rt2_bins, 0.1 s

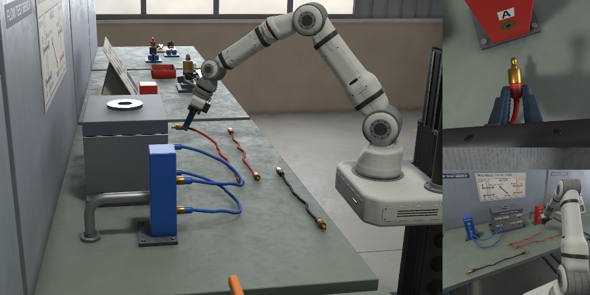R 662 -281 64, 42 -8 -90, -18 -98 0, 15. Camera 784 1684 630, -12 -94 -31, -99 12 1

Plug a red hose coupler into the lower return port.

0 131 123 128 127 128 140 254
